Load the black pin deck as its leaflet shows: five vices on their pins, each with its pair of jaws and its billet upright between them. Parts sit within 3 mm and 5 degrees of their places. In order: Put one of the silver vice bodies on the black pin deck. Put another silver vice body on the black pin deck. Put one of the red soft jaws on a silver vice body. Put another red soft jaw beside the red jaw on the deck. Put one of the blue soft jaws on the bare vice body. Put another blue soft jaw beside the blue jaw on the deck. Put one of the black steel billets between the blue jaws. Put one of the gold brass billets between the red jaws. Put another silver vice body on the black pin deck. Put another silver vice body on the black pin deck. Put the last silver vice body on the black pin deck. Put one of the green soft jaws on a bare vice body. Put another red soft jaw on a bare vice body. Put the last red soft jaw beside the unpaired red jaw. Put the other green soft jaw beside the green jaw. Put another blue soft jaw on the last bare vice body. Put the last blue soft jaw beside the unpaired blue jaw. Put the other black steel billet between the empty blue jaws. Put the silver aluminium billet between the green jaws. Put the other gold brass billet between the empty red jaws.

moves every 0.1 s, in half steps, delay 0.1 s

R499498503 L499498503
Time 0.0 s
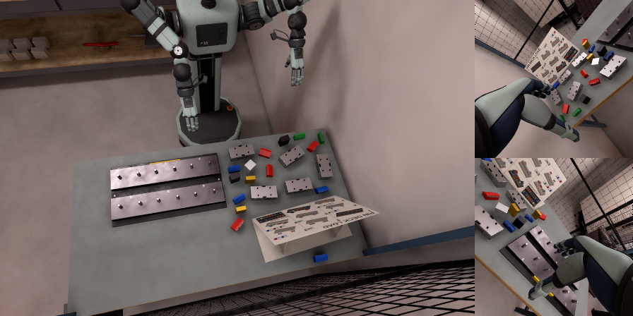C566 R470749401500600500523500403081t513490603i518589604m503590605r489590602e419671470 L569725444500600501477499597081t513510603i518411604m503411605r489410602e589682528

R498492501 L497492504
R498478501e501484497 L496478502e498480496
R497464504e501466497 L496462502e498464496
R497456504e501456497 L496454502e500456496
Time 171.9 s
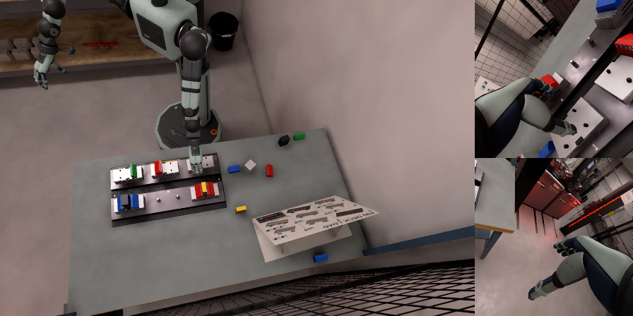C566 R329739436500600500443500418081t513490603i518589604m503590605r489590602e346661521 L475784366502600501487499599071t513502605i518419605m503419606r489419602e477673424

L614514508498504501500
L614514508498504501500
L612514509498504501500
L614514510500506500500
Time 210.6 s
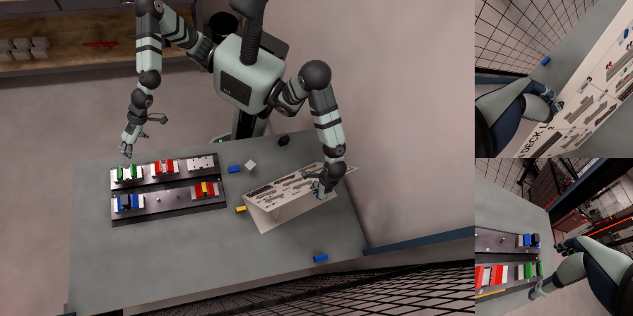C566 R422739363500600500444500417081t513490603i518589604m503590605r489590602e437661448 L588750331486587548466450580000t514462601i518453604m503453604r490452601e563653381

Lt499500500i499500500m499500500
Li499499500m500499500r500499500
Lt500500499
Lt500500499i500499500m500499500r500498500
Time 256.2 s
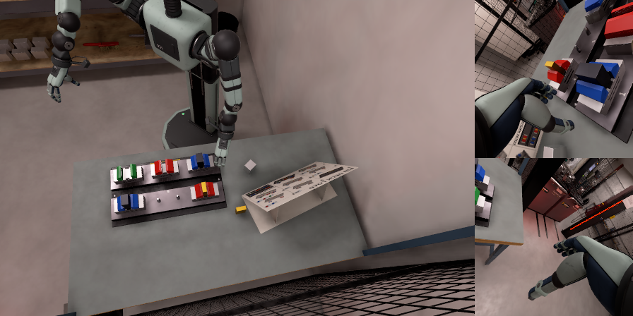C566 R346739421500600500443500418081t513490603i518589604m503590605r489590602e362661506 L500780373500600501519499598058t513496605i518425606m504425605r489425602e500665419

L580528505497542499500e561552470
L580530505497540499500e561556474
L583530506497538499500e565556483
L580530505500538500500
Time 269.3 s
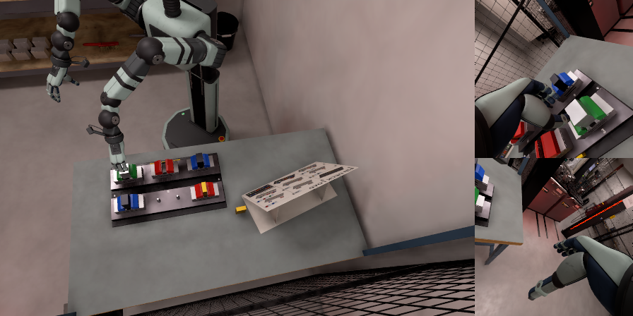C566 R345739421500600500443500418081t513490603i518589604m503590605r489590602e362661506 L400768357499600499479501598034t513484604i517438606m503438606r490437602e438683426

L503498501 B495519492
B492530488
L513498498501500502500 B490540484
L513498498 B488548480
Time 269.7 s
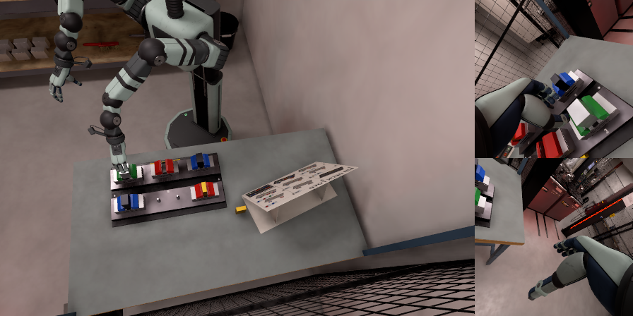C566 R351739422501600500441500419081t513490603i518589604m503590605r489590602e374661505 L403768355499600499482501598034t513484604i517438606m503438606r490437602e447683422

B487555477
B486561475
B485565472
B485566472
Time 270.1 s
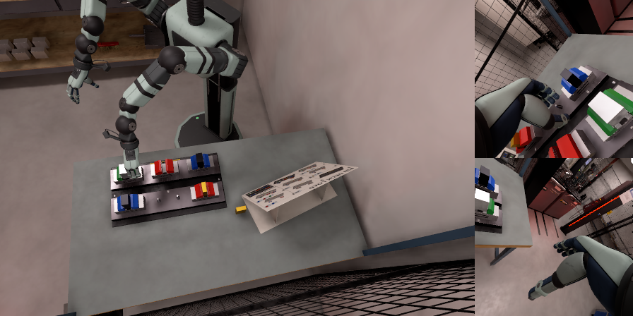C566 R366739420500600500436500423081t513490603i518589604m503590605r489590602e390661502 L415768351499600499488501599034t513484604i517438606m503438606r490437602e459683416

B484567472
B485564473
B485562474
B487556477
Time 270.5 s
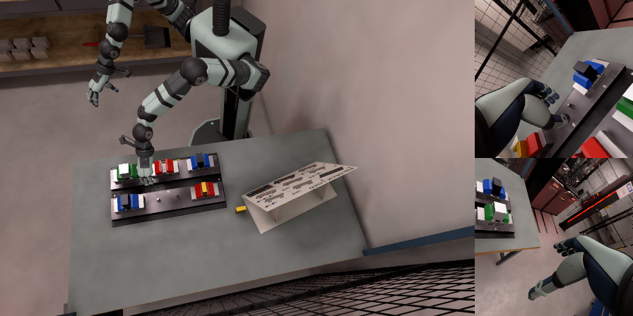C566 R386739416500600500430500429081t513490603i518589604m503590605r489590602e416661497 L428768343499600499496501600034t513484604i517438606m503438606r490437602e478683405

B488549480
B490540483
B493531487
B495521491
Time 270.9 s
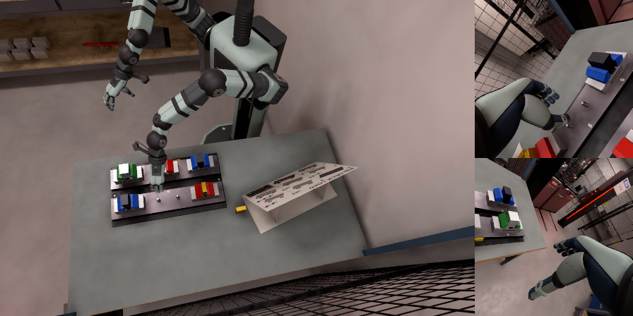C566 R401739412500600500426500433081t513490603i518589604m503590605r489590602e436661491 L439768337498600500502500600034t513484604i517438606m503438606r490437602e492683396

B498510496
hold
hold
hold
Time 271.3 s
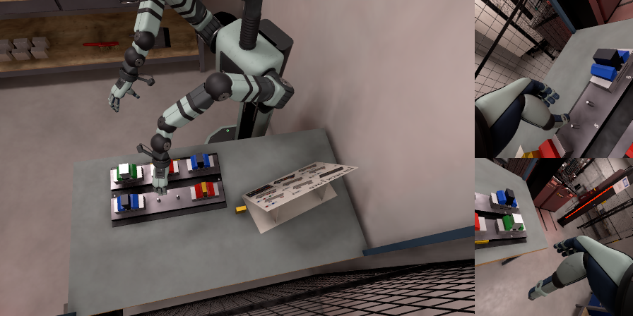C566 R404739411500600500425500434081t513490603i518589604m503590605r489590602e441661489 L441768335498600500504501600034t513484604i517438606m503438606r490437602e495683393

hold
hold
hold
hold
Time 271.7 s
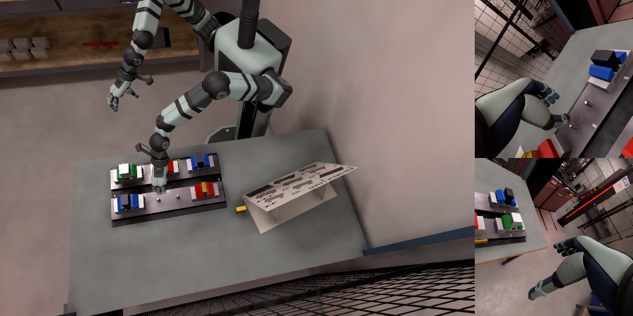C566 R403739412500600500425500434081t513490603i518589604m503590605r489590602e441661490 L441768336499600499504501600034t513484604i517438606m503438606r490437602e495683393

hold
hold
hold
L504486500
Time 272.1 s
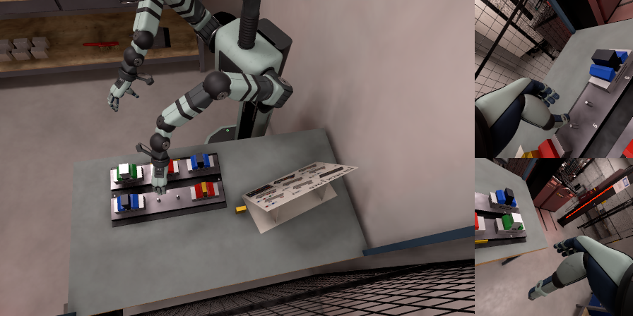C566 R403739411500600500425500434081t513490603i518589604m503590605r489590602e441661489 L441768335498600499504501600034t513484604i517438606m503438606r490437602e495683393

L508472498
L522450491503498501500
L540438482504494500500
L563436469508492498500
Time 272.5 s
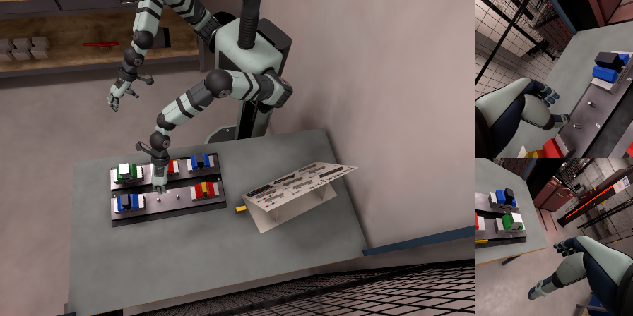C566 R403739411500600500425500434081t513490603i518589604m503590605r489590602e441661489 L442763335498600500503500600034t513484604i517438606m503438606r490437602e497680393

L584448458511488499500
L598462449513486498500
L601476448513486498500
L600482446513486500500
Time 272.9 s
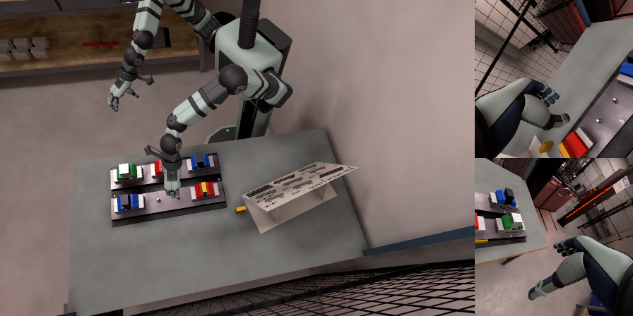C566 R404739412500600500425500434081t513490603i518589604m503590605r489590602e441661489 L458752327499600507495493600034t513484604i517438606m503438606r490437602e509670389

L603484447513486500500
L601486448513486500500
L601484448512486501500
L601484448512486501500
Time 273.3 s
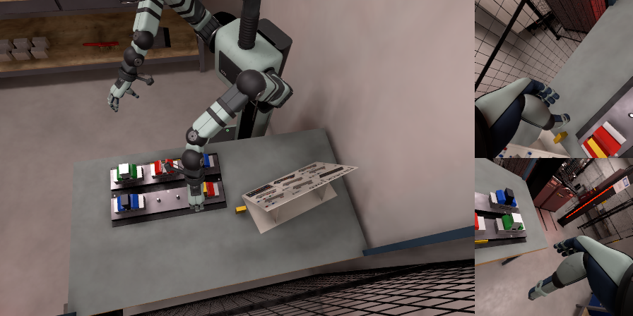C566 R404739411500600500425500434081t513490603i518589604m503590605r489590602e441661489 L479748315498599516485483597034t513484604i517438606m503438606r490437602e521666381

L604486448513486500500
L603486451513486500500
L604486457512486501500
L607484467510488502500
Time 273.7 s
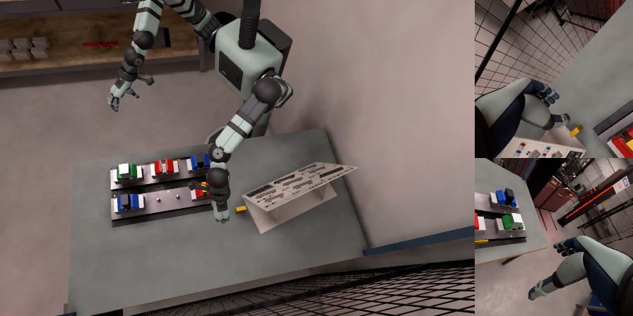C566 R404739411500600500425500434081t513490603i518589604m503590605r489590602e441661489 L500745304495597525475474593034t513484604i517438606m503438606r490437602e532666374

L611484476510488502500
L613484489512488501500
L613484502512488501500
L610484515510488502500
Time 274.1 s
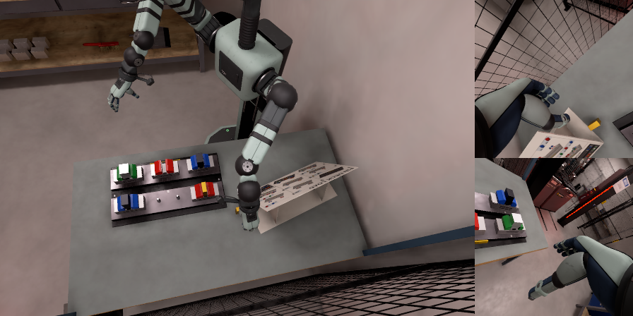C566 R404739411500600500425500434081t513490603i518589604m503590605r489590602e441661489 L523742299491594533467466588034t513484604i517438606m503438606r490437602e544666371

L611484525508490503500
L605484537508490503500
L603486545507492501500
L603486550507492501500
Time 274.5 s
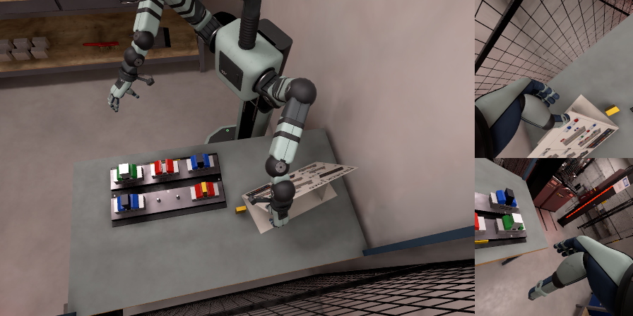C566 R404739411500600500425500434081t513490603i518589604m503590605r489590602e440661489 L546739303486591538461460583034t513484604i517438606m503438606r490437602e557662374

L603486550505492502500e537480538
L601486550505494502500e503476541
L602486552507494501500e484476535
L597486552507492501500e487484522
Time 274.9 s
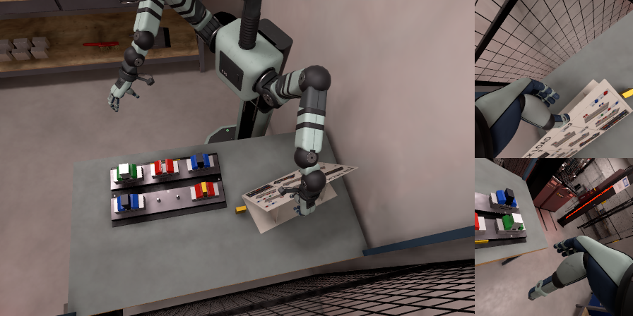C566 R404739411500600500425500434081t513490603i518589604m503590605r489590602e440661489 L568737313482589541457455579034t513484604i517438606m503438606r490437602e564658383

L596492549505492502500e497492513
L580508541505494502500e505502502
L560522531504496503500e510506493
L536526518503498501500e505506488
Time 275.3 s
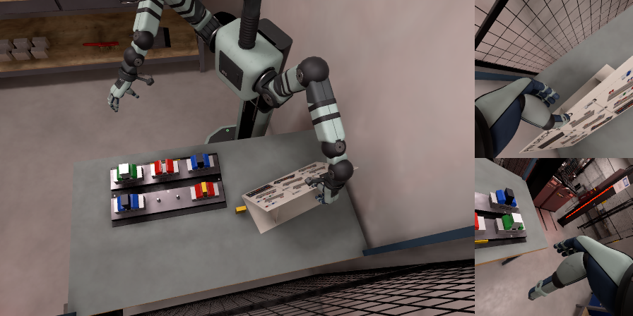C566 R404739411500600500425500434081t513490603i518589604m503590605r489590602e440661489 L587736322479587544454451574034t513484604i517438606m503438606r490437602e564655386

L513522509e498506487
L503512505e496504491
hold
hold
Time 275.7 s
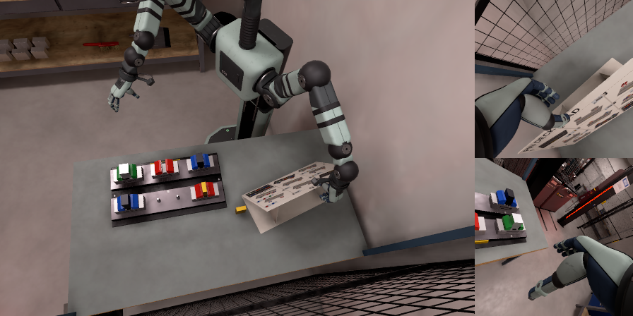C566 R404739411500600500425500434081t513490603i518589604m503590605r489590602e440661489 L592740325478587545453450573034t513484604i517438606m503438606r490437602e564657384

hold
hold
hold
hold
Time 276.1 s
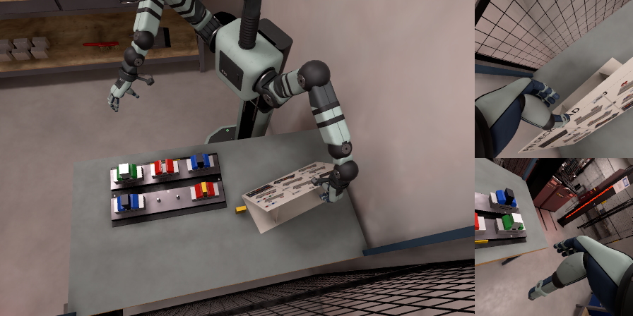C566 R404739411500600500425500434081t513490603i518589604m503590605r489590602e440661489 L592740325478587545453450573034t513484604i517438606m503438606r490437602e564657384

L497498504
hold
hold
hold
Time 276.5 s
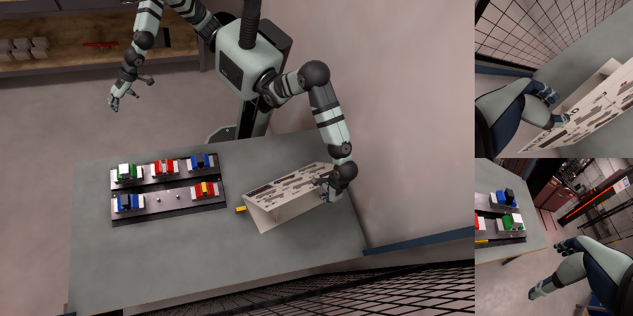C566 R404739411500600500425500434081t513490603i518589604m503590605r489590602e440661489 L591740325478587545453450573034t513484604i517438606m503438606r490437602e564656385

L497510508t500497500i500506500m500504500r500503500e491502495
L494522514t500495500m500506500r500505500e483502493
L491532522500498500500e477502489
L490536525t500499500i500502499m500501499r500504500e476504487
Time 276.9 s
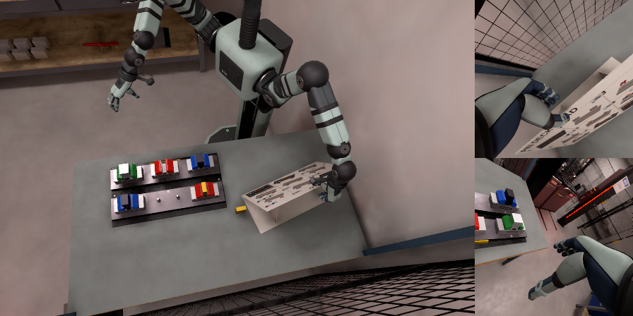C566 R404739411500600500425500434081t513490603i518589604m503590605r489590602e440661489 L591743326478587545453450573028t513482604i517442606m503441606r490439602e563657384

L491532522t500494499i500504499m500502499r500502500e479506488
L495524516t500498500i501500500m500501500e484504490
L498512510m500501500
Li500498500
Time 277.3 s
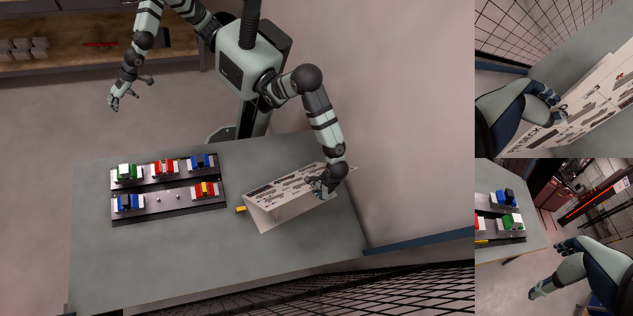C566 R404739411500600500425500434081t513490603i518589604m503590605r489590602e440661489 L589749330478587545453450573020t513477604i517446605m503444605r490443602e558657382

hold
Lt500499500i500503500m500501500r500502500
Lt500495500i500505500m500504500r500505500
hold
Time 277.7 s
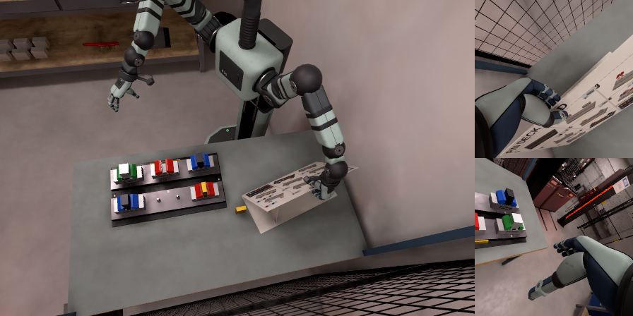C566 R404739411500600500425500434081t513490603i518589604m503590605r489590602e440661489 L589750330478587545453450573020t513477604i518445605m503444605r490444602e558657381

Li500506500m500505500r500505500
Lt500496500i500505500m500505500r500505500
Lt500496500i500505500r500505500
L500498504t500496500i500506500m500505500r500505500
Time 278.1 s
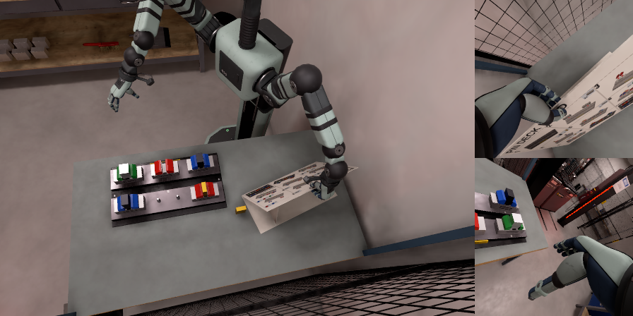C566 R404739411500600500425500434081t513490603i518589604m503590605r489590602e440661489 L589750330478587545453450573009t513472604i518452606m503450605r490450602e558657381

Lt500496500i500506500m500505500r500505500
Lt500496500m500505500r500505500
Lt500495500m500505500r500500499
Lt501486494i499509496m500503498r500503499
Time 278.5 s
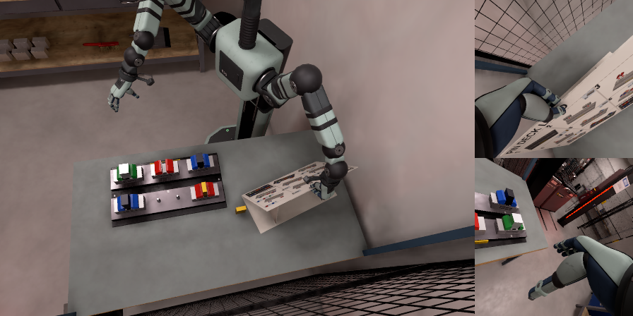C566 R404739411500600500425500434081t513490603i518589604m503590605r489590602e440661489 L589750330478587545453450573001t513469605i518456606m503455606r490454603e558657382

Lt504471485i498517492m501506496r501505498
Lt506462475i498523487m501510493r501506497
Lt506464476r501507497
L501498502t506464477i497524487m501511494
L505498493500502500500r501506497
L513498482500508500500t506464477e499514480
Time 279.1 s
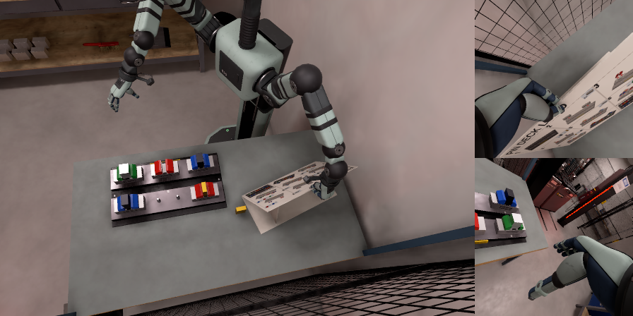C566 R404739411500600500425500434081t513490603i518589604m503590605r489590602e440661489 L589750330478587545453450573000t513466604i518458606m504456605r490455602e558657382

L519498471500512500500t506464476e500520469
L523496462499514498500e508524467
L523498457499514498500r500504498
L521498456500512500500
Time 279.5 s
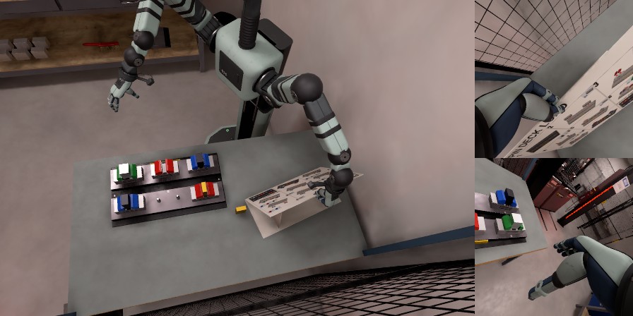C566 R404739411500600500425500434081t513490603i518589604m503590605r489590602e440661489 L593750322482587546459451577000t513467604i518458605m506457604r490455602e560661376

L516496456500508500500
L515496454500506500500
L513496454
L510496453500502500500
